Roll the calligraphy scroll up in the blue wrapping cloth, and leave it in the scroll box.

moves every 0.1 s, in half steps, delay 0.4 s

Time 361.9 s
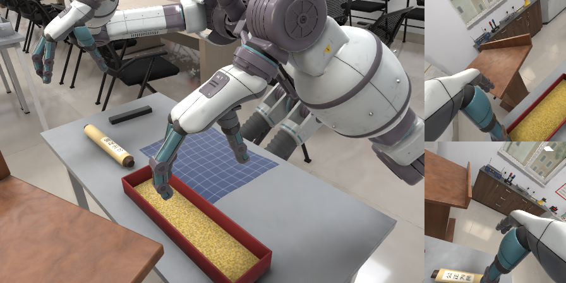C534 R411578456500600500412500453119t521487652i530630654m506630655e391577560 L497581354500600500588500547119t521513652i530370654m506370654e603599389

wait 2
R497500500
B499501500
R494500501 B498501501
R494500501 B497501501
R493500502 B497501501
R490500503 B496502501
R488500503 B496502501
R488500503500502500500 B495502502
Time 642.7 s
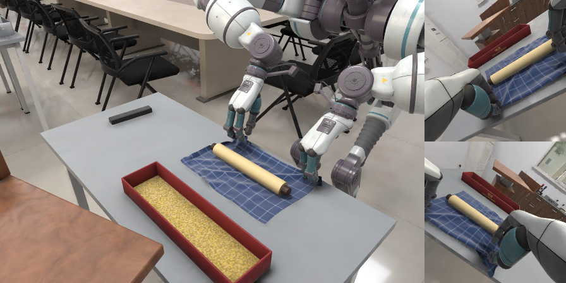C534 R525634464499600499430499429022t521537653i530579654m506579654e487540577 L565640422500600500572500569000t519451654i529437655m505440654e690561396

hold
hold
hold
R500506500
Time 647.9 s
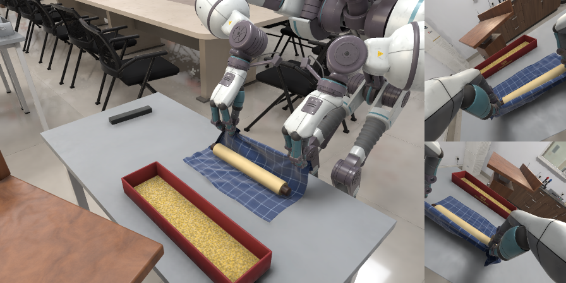C534 R512623456507600506428509431000t523549654i533564655m506559654e489534576 L552619411507600507573491567000t519451654i529437655m505440654e681551396

R478516483504504495500 L470520477504502495500
R479512481502504497500 L471518478505500496500
R482514484505504496500 L473520482505500496500
R484516488505502494500 L478524483505502494500
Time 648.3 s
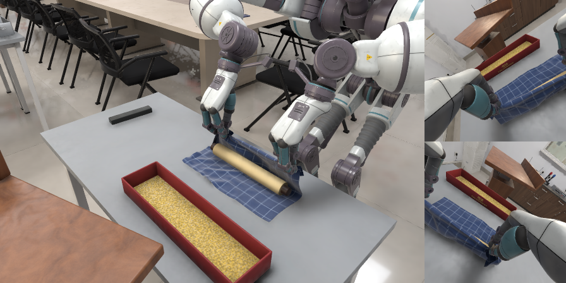C534 R507624452511599509427514433000t523549654i533564655m506559654e490534573 L544620406511599509574486566000t519451654i529437655m505440654e673550396

R484518491505502494500 L482526487505502494500e470516500
R484520491505502494500e502508484 L486528489504502495500
R489520492 L490528493502502497500
R492512491 L494520495
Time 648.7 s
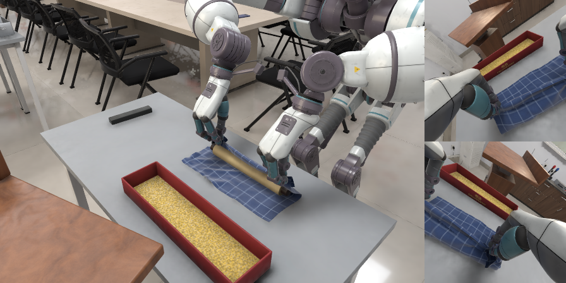C534 R503627448515598513426520435000t523549654i533564655m506559654e489538568 L538625401515598514574479564000t519451654i529437655m505440654e664551396

R495516496 L498522499
R497512498500500500500 L498520499
R498508499
R498504499
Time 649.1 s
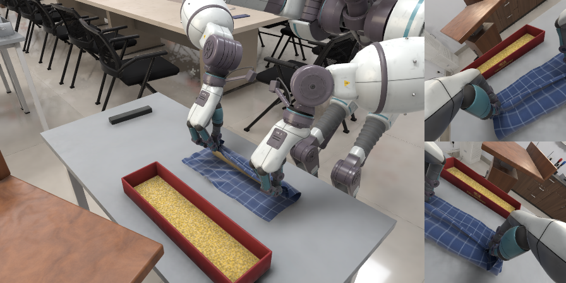C534 R500631446518597515426524437000t523549654i533564655m506559654e490540565 L536631399518597516574476563000t519451654i529437655m505440654e660554396

L500500500
hold
hold
L500500500501500498500
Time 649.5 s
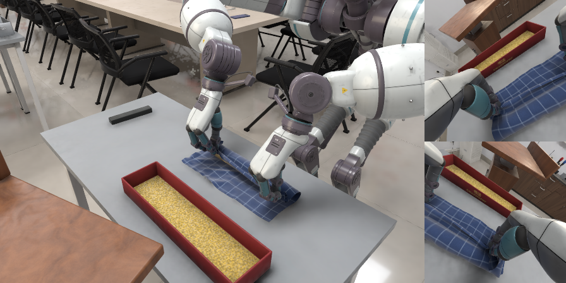C534 R499633446519597515426524437000t523549654i533564655m506559654e490542565 L536634399518597515574476563000t519451654i529437655m505440654e659555396

hold
hold
hold
hold
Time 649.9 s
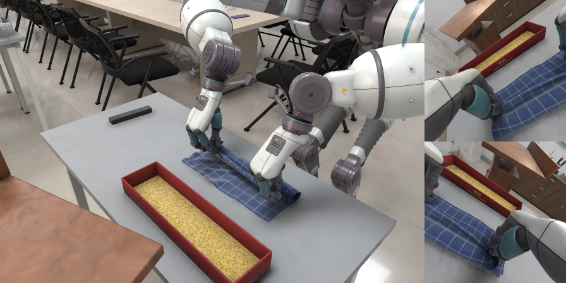C534 R499633446518597515426524437000t523549654i533564655m506559654e490542565 L536634399518597516574476563000t519451654i529437655m505440654e659555396

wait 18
R494498495t501526489i496484493m500497497 L495500496t505474489i500516493m501505496
R489498492t500505496i497502498m499512500 L490502493t503495497i501498499m500490500
R487500490t499483499i498520500m499523502 L487502490t502517500i501478500m500472503
R487502490t499476500i499523500m500525502 L487502490t502523500i501474499m500478501
R489498492t500475501i499521500m500517500 L489498492499500502500t501524500i500476500m501486499
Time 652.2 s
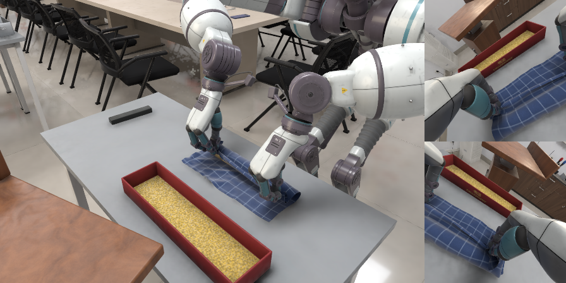C534 R499633445518597515426524437000t523550654i533565655m506559653e490542565 L535633399519597516574476563000t519451654i529437655m505439654e659554396

R493496492t500488500m500511499 L490496493t500512500i500490500m500492499
R495492494498500503500t500496500i499503499m500506500 L492490494498500503500t500504500i500498500m500494500
R494488495495500506500 L494486495495500506500e508502499
R495482496494500508500 L497480498493500510500e514502498
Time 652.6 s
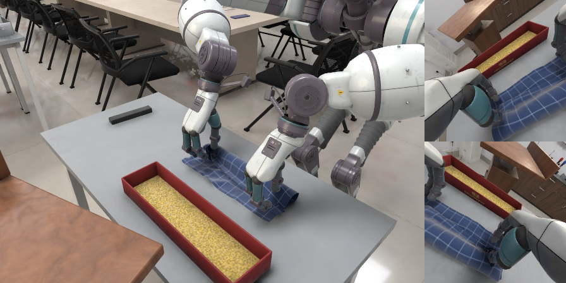C534 R496633443518597515426524437037t521529653i531588655m506585654e490543563 L533634397519597516574476562037t522471653i530411655m506415655e657555396

R497476498493500510500 L500474497492500511500
R500472500490500513500e503476512 L500466500490500513500
R503470502488500513500e503474515 L502466501490500513500
R506468505488500513500 L505466504489500512500
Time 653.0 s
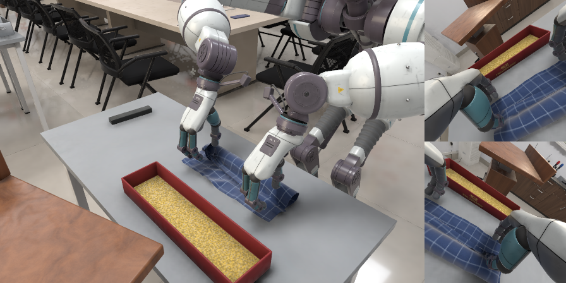C534 R495630442515598513426519436045t521525653i530590654m506590654e490541564 L531631395515598513575481563046t522475653i530409655m506409655e658555396

R506470505490500513500 L506468505489500512500
R505484504494500508500 L504480505494500508500
hold
hold
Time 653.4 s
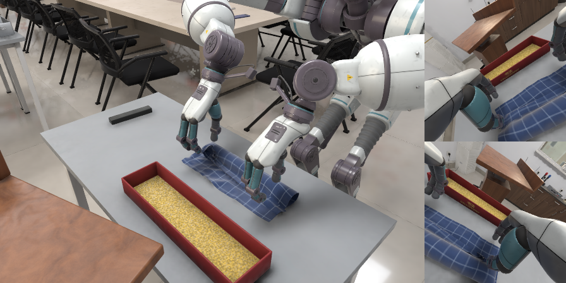C534 R495624442506600504424507435045t521525653i530591654m506591654e490536567 L531624395506600505576493564046t522475653i530409655m506409655e663552396

L498502499
hold
R502498501 Lt519493501i500487501m500494501
Lt550468491i502460496m500468504
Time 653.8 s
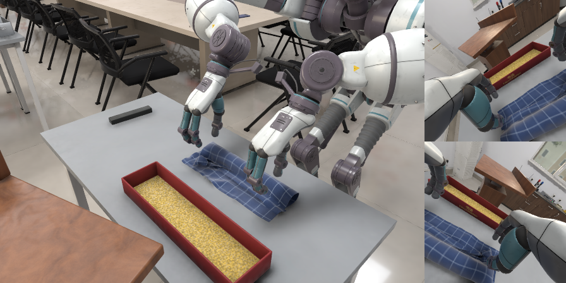C534 R495622442502600501424502435045t521525653i530591654m506591654e490535569 L532621396502600502576497564046t522475653i530409655m506409655e665552396

Lt562442472i505433479m500438497
Lt542426452i506438471m501423478
Lt500426445i505458471m501440470
Lt482453464i503482484m501473482
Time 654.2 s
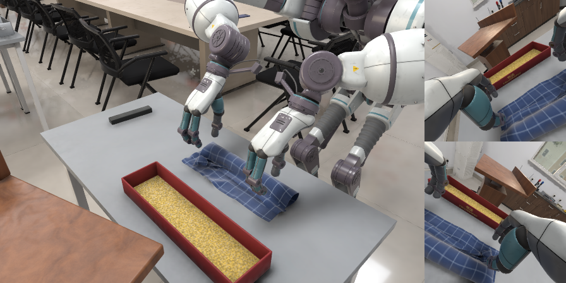C534 R496622442502600501424502435045t521525653i530591654m506591654e490535569 L532621396502600502576497564048t534471654i530400655m506405656e665552396

Lt486480486i501492492m500488488
Lt493495498m500494493
Ri500501500 Lt497499501
Rt519507501i501514501m500506502 Lt497499500
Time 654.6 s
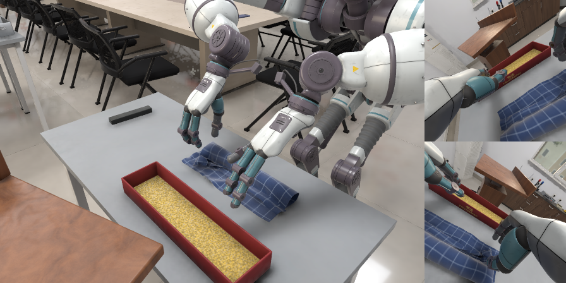C534 R496622442502600501424503435045t521525653i530591654m506591654e490535569 L531621396502600502576497565040t586383598i537328624m506319634e665552396

Rt550532491i503540496m500527504
Rt562558472i506567480m500568494
Rt543574452i506563470m500583474
Rt500574445i504537476m501562469
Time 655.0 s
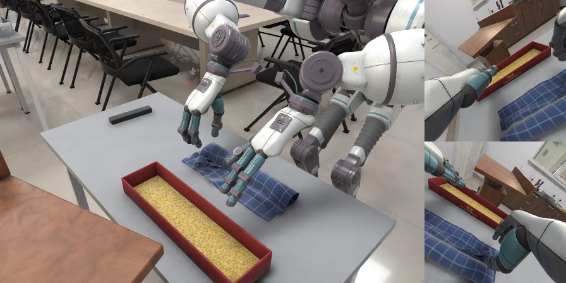C534 R496622442502600501424503435046t522525653i530592654m506591654e490535569 L532621396502600502576497564035t573373593i537323620m506311626e665552396

Rt482547465i502514488
Rt486520485i501509491m501510490
Rt493505498m500504496
Rt496502500 L502500501499502502500
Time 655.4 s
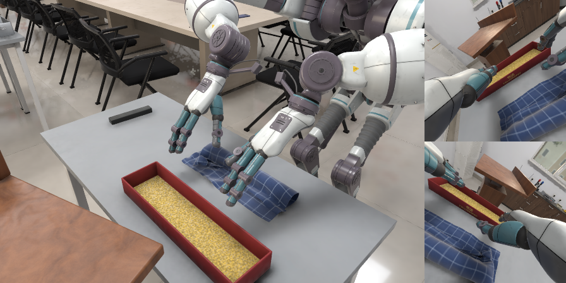C534 R496622442502600501424503435047t591606606i536668629m506680636e490535569 L532621396502600502576497564035t572372592i537323620m506311626e665552396

R502504504498496503500 L505504504496504505500
R506510509492492507500t498501500 L508510509496508509500
R510514513488488509500 L513514515493512512500
R511514516487486510500 L518516516492514514500
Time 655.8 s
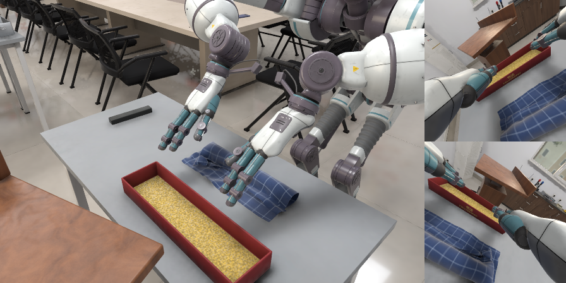C534 R495622442502600501424503435036t574627592i537677620m506690626e490535569 L532621396502600502577498564035t572372592i537323620m506311626e665552396

R512516517487484510500t501500500 L519518517492516514500
R514520518487484510500 L521522519492516517500
R517524521486484512500t499501500e488524539 L521524521492518517500
R519526525486482512500t496502500e489526542 L523524523492518517500e553536500
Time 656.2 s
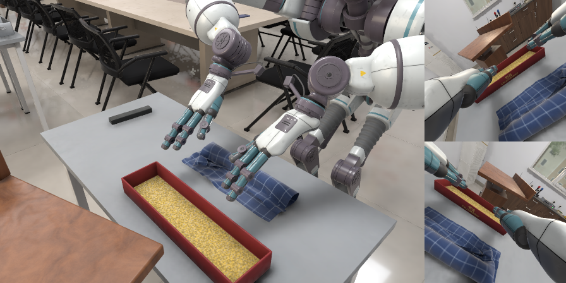C534 R497624444496600494430493429035t573628592i537677620m506690626e488538574 L534624398494600497581507558035t572372592i537323620m506311626e672555395

R522524527487484510500e489532542 L526524525493516515500
R524526528487486508500t498501500e489538542 L529528527493514515500
R524524528487486508500t498501500 L529524527492514514500
R524528531490488507500t499500500 L531526529494512511500
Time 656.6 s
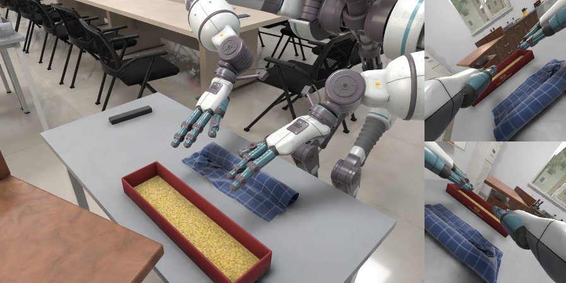C534 R500628448489598484439481423036t574628592i537677620m506690626e487541580 L537628402483598492586519547035t572372592i537323620m506311626e680559395

R525528529492490507500 L531528526496510509500
R525526527494490505500t501499500 L529528525497508508500e536514505
R525526527495492504500t501500500e497528523 L528528526498508506500e528508506
R525526527496496502500e498522516 L528526526499506504500e522504507
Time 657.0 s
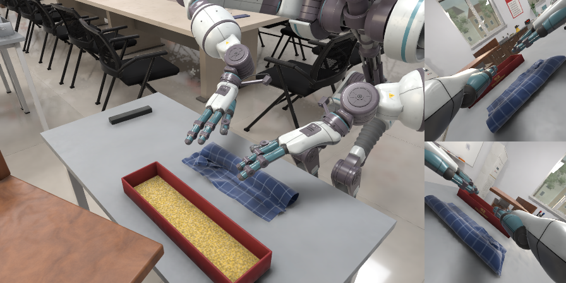C534 R505633454485595473450469419035t572628592i537677620m506690626e484549589 L543633408471595488588531536035t572372592i537323620m506311626e691565396

R527524523e499520512 L528522526e520498503
R529530525500498500500t500499500e498524509 L529526525e518504503
R529522522t501500500e498518506 L527522523500500500500e519506505
R529522522t499500500e499518502 L527522523e516502505
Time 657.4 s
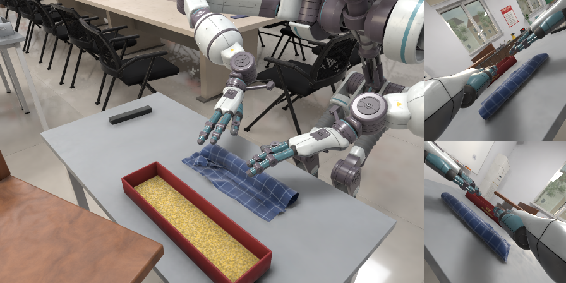C534 R510638459483593468456463418035t573628592i537677620m506690626e483557596 L549638413465593488588537530035t572372592i537323620m506311626e699569398

R522526517e498520499 L521524516500500500500e510500503
R513524510t499500500e500518497 L513524510e502500501
R506528505e499518494 L506528505e496504499
R502526501e500518493 L503526502
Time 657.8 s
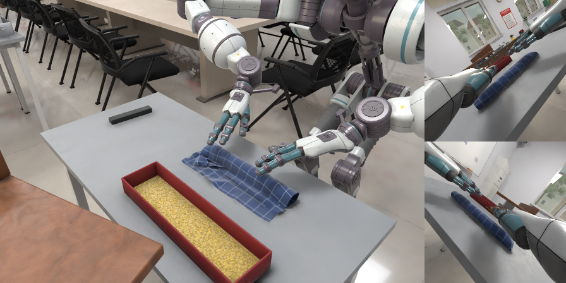C534 R516644465483593467457463418036t573628592i537677620m506690626e482561598 L555644419464593488588538529035t572372592i537323620m506311626e703569399

R500516500 L500516500
R502506501
hold
hold
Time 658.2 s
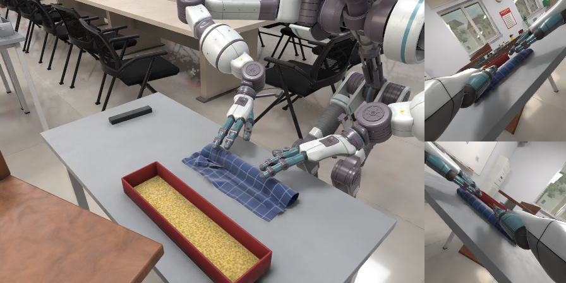C534 R519650466483593467457463418035t572628592i537677620m506690626e482566598 L558649421464593488588538529035t572372592i537323620m506311626e703571399

R500506500 L500506500
R498512499 L500512500e494496498
R498512499 L500512500e491492498
R500506500 L500506500e494490498
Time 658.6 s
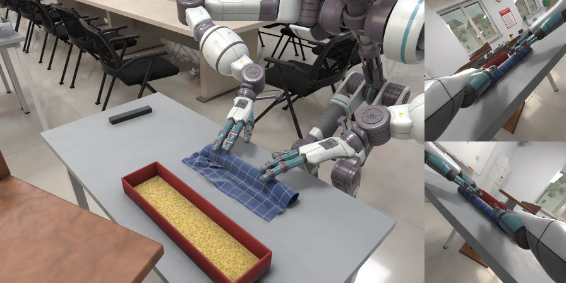C534 R519650467483593467457463418035t572628592i537677620m506690626e482567598 L558650421464593488588538529035t572372592i537323620m506311626e703571399

hold
R502504501
R506500505i501498502 L506502505i501501501
R513500510 L513502510
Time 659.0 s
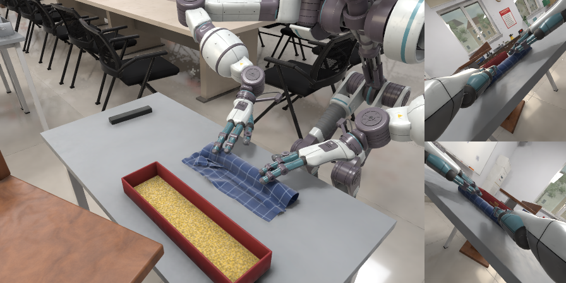C534 R519652466483593467457463418036t572628592i537678619m506690626e482568598 L558652421464593488588538529035t572372592i537322619m506311626e702570399

R515502514i501497502 L518502513
R515502514e502500501 L515504514
R515504514i500498502e500498500 L515504514i500502502
R515504514i499499502 L516504512
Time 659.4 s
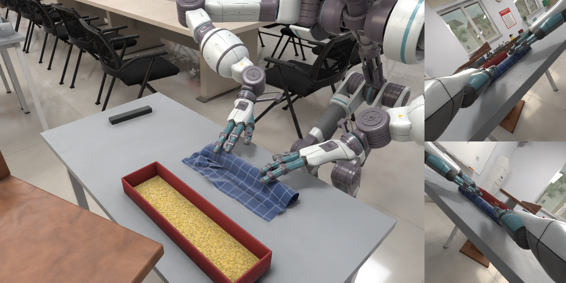C534 R520652467483593467457462418036t572628592i538678618m506690626e482569598 L559652422464593488588538529036t572372592i537322618m506311626e702570399

R515504514 L516502512
R515500514i499500501m500498502 L515500514m500500501
R516500512i500501499 L515500514
R516500512m500497504 L515500514i500499500
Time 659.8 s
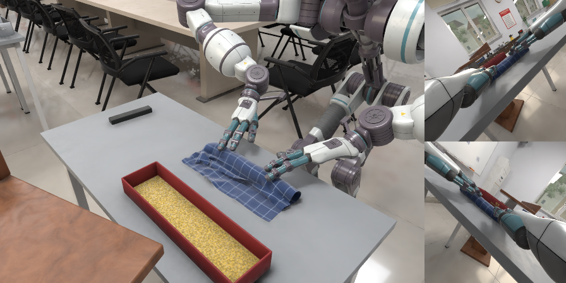C534 R524653471483593466457462418036t572628592i538677619m506691624e482570599 L563653425464592488588538529036t572372592i538323619m506310625e706571400

R516500512m500496504e502496497 L518500513m500502503
R518500513m500496505e501496496 L518500513
R519500512m500496504e501500496 L516500512i500499498
R516502512e501504498 L516504512i500498497m500503502
